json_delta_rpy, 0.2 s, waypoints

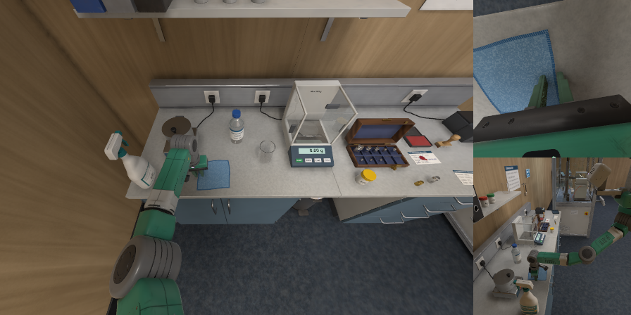R 603 171 13, 0 -3 -100, -9 100 -3, 19. Base. Camera 270 0 674, 54 0 -84, -1 -100 0

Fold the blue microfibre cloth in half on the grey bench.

{"arm": {"position": {"x": -1.0, "y": -4.0, "z": -3.0}, "grip": 0.12}}
